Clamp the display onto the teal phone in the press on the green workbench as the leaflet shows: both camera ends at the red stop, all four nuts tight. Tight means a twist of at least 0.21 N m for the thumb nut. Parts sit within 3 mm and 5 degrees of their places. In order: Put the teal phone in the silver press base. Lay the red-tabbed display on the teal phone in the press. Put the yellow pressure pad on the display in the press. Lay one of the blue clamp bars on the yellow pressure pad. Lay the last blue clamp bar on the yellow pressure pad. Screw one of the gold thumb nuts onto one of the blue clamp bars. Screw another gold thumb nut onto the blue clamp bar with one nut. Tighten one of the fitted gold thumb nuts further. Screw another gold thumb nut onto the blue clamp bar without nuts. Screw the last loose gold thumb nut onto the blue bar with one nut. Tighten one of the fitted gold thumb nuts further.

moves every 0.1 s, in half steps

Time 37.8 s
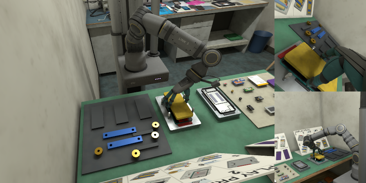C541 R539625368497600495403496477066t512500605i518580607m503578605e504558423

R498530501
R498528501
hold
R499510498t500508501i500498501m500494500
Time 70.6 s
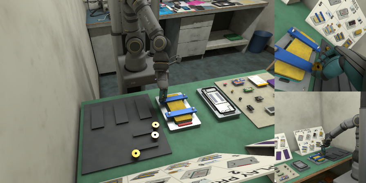C541 R524623376500600500491500400020t513523604i519556605m503555605e490538462

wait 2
R500498500t501510498i499493498m500497499
R494498500t500503499i500497499m500499499
R463498503t500499500i500501500m500501500
R436498502t500499500i500501500m500501500
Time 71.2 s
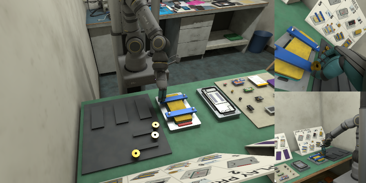C541 R522622376500600500491500400022t514522604i519558606m503555605e488538462

R450500484t499498500i500502500m500503500
R494502465502500499500t500497500i500502500m500504500
R544498463t500498500
R575492468497500500500i499500500
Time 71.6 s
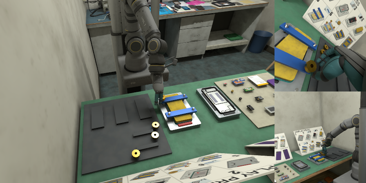C541 R519623373500600502491502400027t513520604i519559606m503558605e492538461

R586490487i499500500
R590494510
R569496529t514512500
R517502538
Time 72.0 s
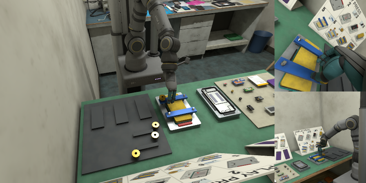C541 R532622373500600500491500400029t512517605i518559606m503559605e508539465

R466502537t501503500
R424502528t499500500
R405500515
R402500499t499499500
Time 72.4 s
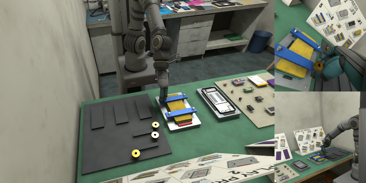C541 R525622378500600499491499400030t513520604i518562606m504564606e505538471

R429502481m500494498
R478502461501500502500i499495499m500498500
R528502453
R573498459i500499500m500501500
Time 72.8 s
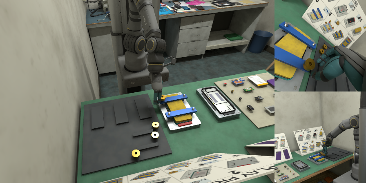C541 R520623373500600501491501400027t513519604i517559605m503559605e500538466

R593496479
R596494508
R576494528t513509501
R522498539t510511500
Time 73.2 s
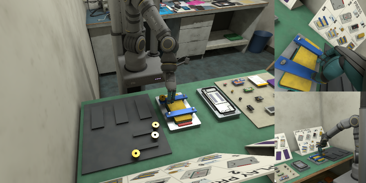C541 R532622373500600500491500400030t511517605i518559605m504560605e495538458

R470500539t502504500
R424500528t499500500
R405498512t498499500
R402498496m499496500
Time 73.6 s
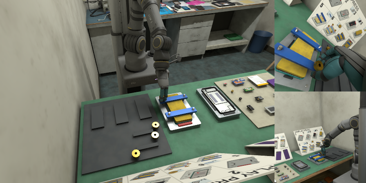C541 R525623378500600500492500400031t513520605i519562606m504565606e503538470

R429500481m499493499
R476500460i499494499m500498500
R527500451i500499500
R570500459
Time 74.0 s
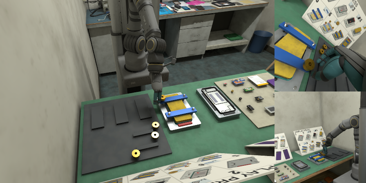C541 R519623373500600501491501400027t512519605i518559605m504559605e499538466

R594498481
R597496510t504501500
R577496529t513508501
R522500539t511511500
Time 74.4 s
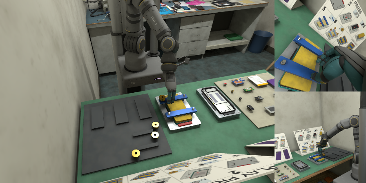C541 R532623373500600500491500400030t511517605i518559606m504559605e495538459

R468500540t503503500
R424500528t500501500
R405498512t498499500
R402500496
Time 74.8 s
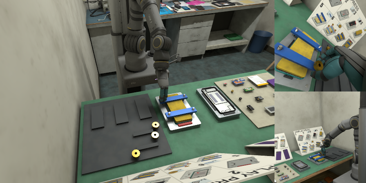C541 R525623378500600500492500400031t514520605i519563606m504565607e502538469

R429500481m499493498
R478500461i499494499m500498500
R527500451i499498499
R572498458
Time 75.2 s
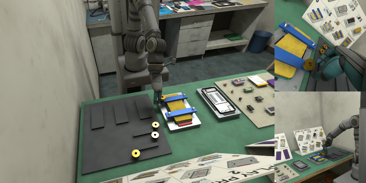C541 R518623374500600501491501400027t513519605i518558605m504559605e499538466

R593498479i500501500
R597496510
R576496528t513508501
R524500538t510511499
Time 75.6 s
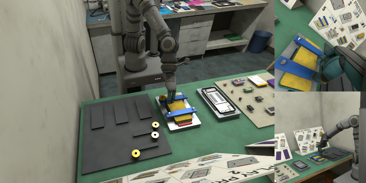C541 R532623373500600500491500400030t511516605i518559605m504559606e496538459

R468500540t503504500
R425500529t500501500
R404498513
R402500496500502500500t499499500
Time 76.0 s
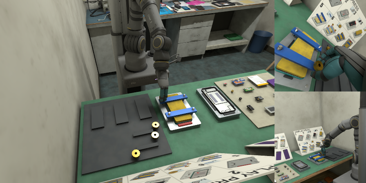C541 R523623378500600500492500400031t513520605i519565606m504562606e501538469

R429500481m499493498
R478500461i499495499m499498499
R528500453
R572500458m500501500
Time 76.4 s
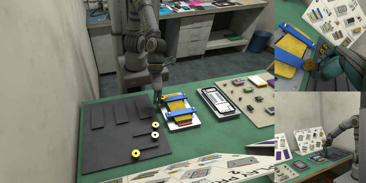C541 R519623373500600500491500400027t513519605i518559605m503558605e499537465

R593498479
R596498508
R576496528t513508501
R524498538t512512499
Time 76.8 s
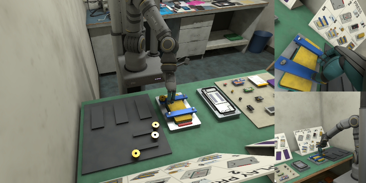C541 R532623374500600500491500400029t512518605i517559605m503559605e496538459

R468500540t503504499
R425500529t500501500
R405500515
R404500497
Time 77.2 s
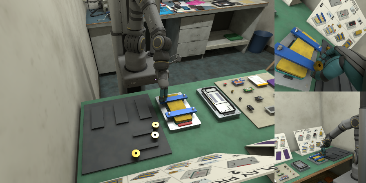C541 R523623378500600500491500400031t514520604i519564606m504562606e501537469

R429500481t499499500m499493499
R478500461m500498500
R527500451i500499500
R570500459
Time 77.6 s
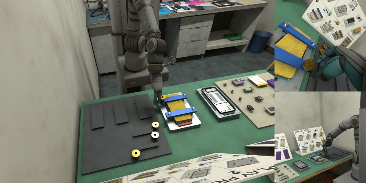C541 R519623373500600500491500400027t513519604i518559605m503559605e498537465

R593498479
R597498510t504502500
R576498528t513509501
R524500538t510511500
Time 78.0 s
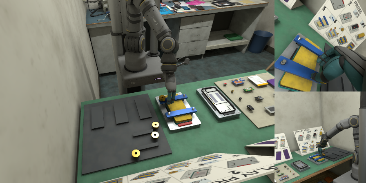C541 R532623374500600500491500400028t512518605i518559605m504559605e497538459

R468500540t503503500
R425500529t500501500
R405498515t498499500
R402500499
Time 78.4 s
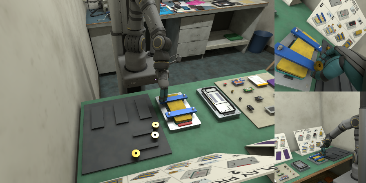C541 R525623378500600499492499400031t514520604i518562606m504565607e500537469

R420500492m499493498
R451500489i499494499m500498499
Ri500499500
Rm500501500
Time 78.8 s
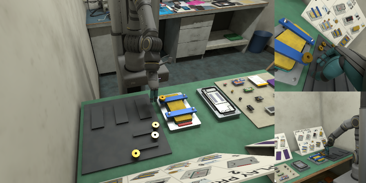C541 R515623377500600500491500400027t513519604i518559605m504559605e499537470

hold
hold
hold
R518498477
R537498461
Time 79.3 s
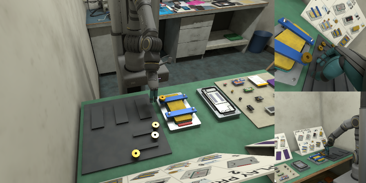C541 R515623377500600500491500400027t513519604i518559605m503559605e499537469

R569500458
R593500471
R597498500
R590498523t510504501
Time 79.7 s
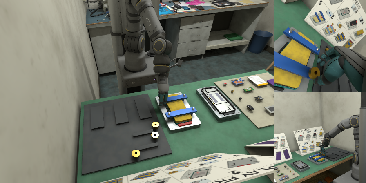C541 R526623372499600501491501400038t500509604i518559605m503559605e496538459

R547498534t515512501
R491500539t506506500
R440500535t501502500
R409500522
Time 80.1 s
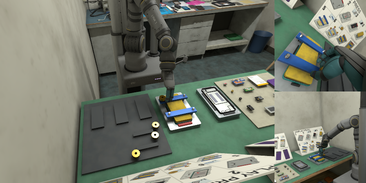C541 R531623377500600500491500400027t514520605i518559605m503559605e499538465

R403500503t498499500
R414500488m499492499
R457500468i499493499
R507500452i499497500m500499500
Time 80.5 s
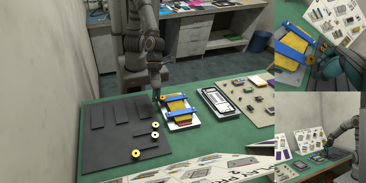C541 R517623377500600500491500400028t513519605i518560605m503559605e499537469

R556500455i500499500
R588500471
R594498499
R590498523t511504500
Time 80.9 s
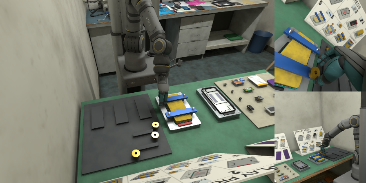C541 R526623372500600501491501400037t501509604i518559605m503559605e497538460

R547498534t515512500
R491500539t505506500
R439500533t500502500
R410500521t498500500
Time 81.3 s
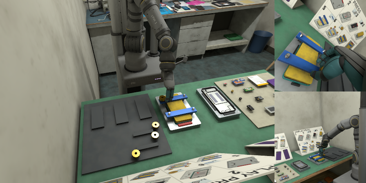C541 R531623377500600500491500400026t515520604i518559605m503559605e499538465

R403500503
R414500488t499499500m499493498
R459500470m500497499
R507500452
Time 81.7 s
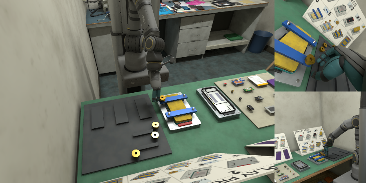C541 R517623377500600500491500400027t513520604i518560605m503559605e498537469

R556500455
R588500471
R594498499
R592498522t511504501
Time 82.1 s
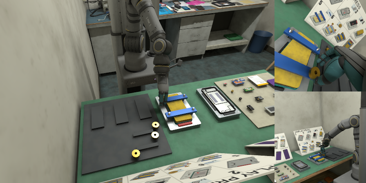C541 R524624372499600501491501400035t500512603i518559605m504559605e497538460

R565498521t515512500
Rt505506500
Rt500502500
R503500503t498500500
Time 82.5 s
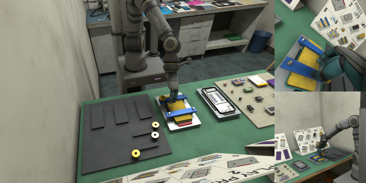C541 R534623375500600500491500400026t514520604i518559605m504559605e498538459

hold
Rt499499500
R499496498
R497478497
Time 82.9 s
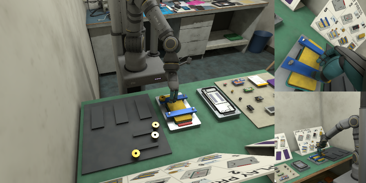C541 R535623375500600500491500400027t513520604i518559605m504559605e498538460

R494460490500502500500t500499500i500501500m500501500
R487454475500514500500
R477460457500526500500t500498500i500502500m500502500
R467474439500536500500
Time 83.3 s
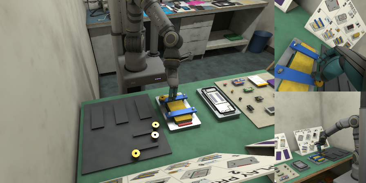C541 R533617372500600500485500401029t513519605i518560605m504560605e498538460

R461488429500544500500t500498500i500502500m500502500
R457496421500546500500
R456500420500548500500t500498500i500502500m500502500
R454500418500548500500
